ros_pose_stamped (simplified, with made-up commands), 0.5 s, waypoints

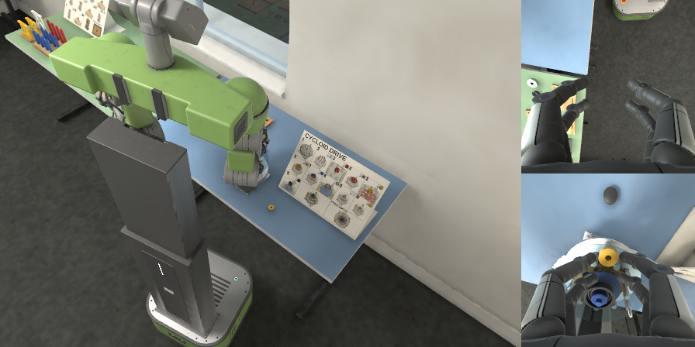R 501 -34 140, -1 0 -100, 16 -99 0, 32, tips 18 -24 147, 18 24 146, -18 23 147, -18 -24 147. L 281 519 350, 1 0 -100, -100 6 -1, 56, tips 19 36 146, 18 -36 146, -18 -36 146, -18 36 146. Base. Camera -586 -561 1462, 57 26 -78, 45 -89 4
right_pose: {position: {x: 0.5010, y: -0.0343, z: 0.1400}, orientation: {x: -0.997, y: -0.081, z: 0.003, w: 0.000}}
right_gripper: {position: 0.0322}
right_thumb: {thumb_x: 0.0179, thumb_y: -0.0240, thumb_z: 0.1467}
right_index: {index_x: 0.0184, index_y: 0.0241, index_z: 0.1465}
right_middle: {middle_x: -0.0184, middle_y: 0.0234, middle_z: 0.1467}
right_ring: {ring_x: -0.0184, ring_y: -0.0238, ring_z: 0.1466}
left_pose: {position: {x: 0.2811, y: 0.5192, z: 0.3496}, orientation: {x: -0.684, y: 0.730, z: -0.002, w: 0.003}}
left_gripper: {position: 0.0558}
left_thumb: {thumb_x: 0.0188, thumb_y: 0.0359, thumb_z: 0.1461}
left_index: {index_x: 0.0184, index_y: -0.0358, index_z: 0.1462}
left_middle: {middle_x: -0.0184, middle_y: -0.0362, middle_z: 0.1464}
left_ring: {ring_x: -0.0184, ring_y: 0.0361, ring_z: 0.1462}
base: {forward: 0.0000, left: 0.0000, turn_left: 0.000}

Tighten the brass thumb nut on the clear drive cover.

right_pose: {position: {x: 0.5026, y: -0.0377, z: 0.1398}, orientation: {x: -0.983, y: -0.181, z: 0.004, w: -0.001}}
right_gripper: {position: 0.0280}
right_thumb: {thumb_x: 0.0189, thumb_y: -0.0211, thumb_z: 0.1467}
right_index: {index_x: 0.0184, index_y: 0.0211, index_z: 0.1465}
right_middle: {middle_x: -0.0184, middle_y: 0.0204, middle_z: 0.1467}
right_ring: {ring_x: -0.0184, ring_y: -0.0208, ring_z: 0.1466}
left_pose: {position: {x: 0.2812, y: 0.5186, z: 0.3497}, orientation: {x: -0.681, y: 0.732, z: -0.003, w: 0.000}}
left_gripper: {position: 0.0561}
left_thumb: {thumb_x: 0.0188, thumb_y: 0.0361, thumb_z: 0.1461}
left_index: {index_x: 0.0184, index_y: -0.0361, index_z: 0.1463}
left_middle: {middle_x: -0.0184, middle_y: -0.0365, middle_z: 0.1464}
left_ring: {ring_x: -0.0184, ring_y: 0.0364, ring_z: 0.1462}
base: {forward: -0.0007, left: 0.0001, turn_left: 0.000}
